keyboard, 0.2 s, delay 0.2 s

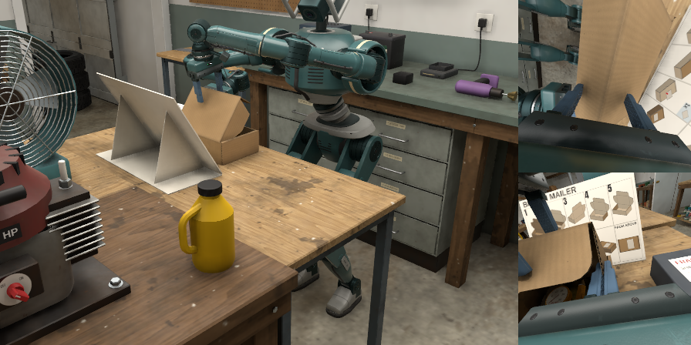R -215 512 1757, -68 23 -69, -71 0 70, 2. L -165 457 1694, 10 99 11, -70 15 -69, 75. Base. Camera 637, 0 40 92, 100 1 0

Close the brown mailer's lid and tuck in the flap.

R> w1 z20 L> x1
